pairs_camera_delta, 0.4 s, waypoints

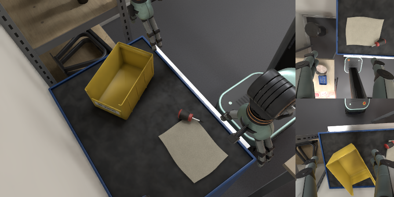R -11 -229 906, 8 48 87, 56 70 -44, 126, tips 0 -75 146, 12 74 147, -12 74 147. L 254 105 696, 8 49 87, -56 -70 44, 126, tips 0 75 145, 12 -74 147, -12 -74 147. Camera 878, -8 -49 -87

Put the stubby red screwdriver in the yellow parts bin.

R: position x=+8 y=+11 z=-10 rotation rx=-0.5 ry=+3.4 rz=+3.4 grip=-17 thumb thumb_x=+0 thumb_y=+12 thumb_z=+0 index index_x=+0 index_y=-12 index_z=+0 middle middle_x=+0 middle_y=-12 middle_z=+0 | L: position x=-4 y=-1 z=-2 rotation rx=+0.2 ry=+5.1 rz=+9.2 grip=-16 thumb thumb_x=+0 thumb_y=-12 thumb_z=+0 index index_x=+0 index_y=+12 index_z=+0 middle middle_x=+0 middle_y=+12 middle_z=+0
